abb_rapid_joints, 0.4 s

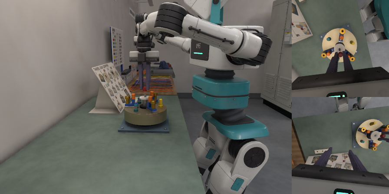R joints 119 61 -92 115 -67 105 -95, 370 -271 1082, 0 0 -100, 46 89 0, 70. L joints 107 7 -93 93 -73 89 -30, 389 -37 1008, 0 2 -100, -90 43 1, 19. Torso joints 354. Base. Camera 509 881 1192, -13 -96 -24, -99 14 -1
T_ROB_R: MoveAbsJ [118.6,60.8,-92.0,115.2,-67.2,104.6,-95.3], vmax, fine, tool0;
T_ROB_R: g_MoveTo 69.7;
T_ROB_L: MoveAbsJ [107.4,6.7,-93.1,92.9,-72.8,89.1,-30.3], vmax, fine, tool0;
T_ROB_L: g_MoveTo 18.6;
Set_torso [353.6];
Set_base [0.0,0.0,0.0];

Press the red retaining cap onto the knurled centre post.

T_ROB_R: MoveAbsJ [118.6,60.8,-92.0,115.3,-67.2,104.6,-95.4], vmax, fine, tool0;
T_ROB_L: MoveAbsJ [105.8,5.1,-93.6,92.3,-74.3,87.5,-31.3], vmax, fine, tool0;
T_ROB_L: g_MoveTo 0.4;
